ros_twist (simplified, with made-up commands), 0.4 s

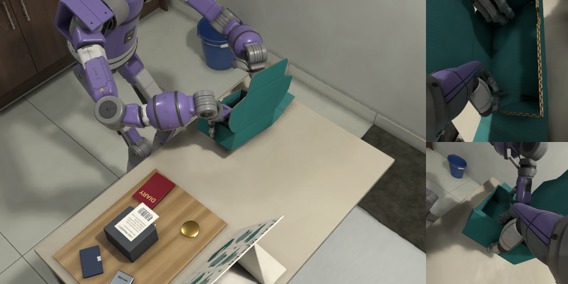R 524 -100 891, -1 -12 -99, 5 99 -12, 28, tips 16 15 126, 24 59 126, 6 58 125, -11 45 67. L 567 94 831, 12 14 -98, -59 81 4, 0, tips 12 -33 108, 20 -48 106, 6 -45 63, -10 -44 56. Base. Camera 1220 -1008 2246, -39 49 -78, 80 60 -3

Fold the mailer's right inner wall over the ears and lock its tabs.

right_twist: {linear: {x: 0.001, y: 0.000, z: -0.001}, angular: {x: -0.02, y: 0.01, z: 0.00}}
right_gripper: {position: 0.008}
right_thumb: {thumb_x: 0.000, thumb_y: 0.000, thumb_z: 0.000}
right_index: {index_x: 0.000, index_y: -0.007, index_z: -0.002}
right_middle: {middle_x: 0.000, middle_y: -0.006, middle_z: -0.002}
right_ring: {ring_x: 0.000, ring_y: 0.000, ring_z: 0.000}
left_twist: {linear: {x: 0.000, y: 0.000, z: 0.000}, angular: {x: 0.00, y: 0.00, z: 0.00}}
left_gripper: {position: 0.000}
left_thumb: {thumb_x: 0.002, thumb_y: -0.001, thumb_z: -0.001}
left_index: {index_x: 0.000, index_y: 0.000, index_z: 0.000}
left_middle: {middle_x: 0.000, middle_y: 0.000, middle_z: 0.000}
left_ring: {ring_x: 0.000, ring_y: 0.000, ring_z: 0.000}
cmd_vel: {linear: {x: 0.000, y: 0.000}, angular: {z: 0.000}}
